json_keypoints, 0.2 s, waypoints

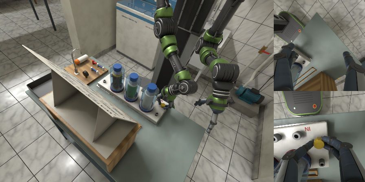R 363 178 60, 0 0 -100, -1 100 0, 23, tips 0 -23 146, 12 16 147, -12 17 147. L 400 384 206, 0 0 -100, 77 64 0, 126, tips 0 75 145, 12 -73 147, -12 -73 147. Base. Camera 907 275 750, -57 -32 -76, -60 79 12
{"right": {"points": [363.1, 178.4, 179.7, 363.2, 157.1, 59.7, 362.7, 199.8, 59.7], "thumb": [0.0, -23.1, 145.8], "index": [11.5, 16.0, 147.0], "middle": [-11.5, 17.3, 146.9]}, "left": {"points": [400.0, 384.3, 326.4, 456.2, 430.3, 206.2, 343.5, 337.3, 206.7], "thumb": [0.0, 74.5, 145.4], "index": [11.5, -73.3, 146.7], "middle": [-11.5, -73.0, 147.0]}, "base": [0.0, 0.0, 0.000]}

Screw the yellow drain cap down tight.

{"right": {"points": [363.1, 178.1, 179.3, 360.5, 165.8, 59.3, 365.1, 190.1, 59.3], "thumb": [0.0, -11.1, 141.8], "index": [11.5, 9.0, 144.0], "middle": [-11.5, 8.3, 143.9]}, "left": {"points": [399.8, 383.2, 326.7, 456.0, 430.3, 206.8, 344.3, 336.0, 206.6], "thumb": [0.0, 74.5, 145.5], "index": [11.5, -73.2, 146.8], "middle": [-11.5, -72.9, 147.0]}, "base": [0.1, 0.1, 0.001]}
